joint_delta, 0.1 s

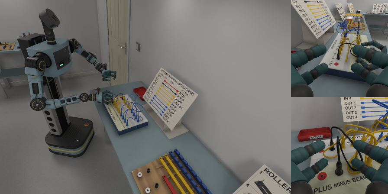R joints -1 26 -27 108 -24 -12 137, 563 -111 106, 92 38 -7, 38 -92 0, 43, tips 19 -30 117, 19 29 118, -19 29 118, -19 -29 118. L joints 19 45 -45 123 -1 -20 135, 517 36 194, 76 -64 -9, -65 -76 -1, 38, tips 19 27 111, 19 -27 112, -19 -27 112, -19 28 113. Torso joints 689. Base. Camera 900 -1105 862, -5 81 -58, 99 13 9

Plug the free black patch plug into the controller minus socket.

R468514513535501497499534t500484514i500517513m500518513r500483513 L562543451486567529492486t500492498i500508497m500508497r500491497 B500500500
